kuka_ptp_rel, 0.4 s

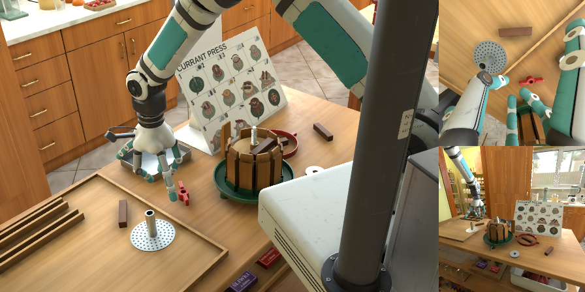R joints -31 44 97 0 39 102, 543 292 146, 1 0 -100, 32 -95 0, 29, tips 0 -23 146, 112 -36 129, 13 18 146, -13 18 146, -112 -36 130. Torso joints 830. Base. Camera -372 504 847, 77 -32 -56, -40 -92 -3

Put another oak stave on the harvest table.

PTP_REL {A1 5.60, A2 -12.00, A3 13.36, A4 0.41, A5 -1.46, A6 -31.34}
GRIP(24.0)
SET_thumb({thumb_x 0.0, thumb_y -1.3, thumb_z 1.6})
SET_index({index_x 0.5, index_y -0.2, index_z -1.0})
SET_middle({middle_x 1.2, middle_y 0.7, middle_z 1.1})
SET_ring({ring_x -0.7, ring_y 1.5, ring_z 1.5})
SET_little({little_x -1.2, little_y -0.3, little_z 0.5})
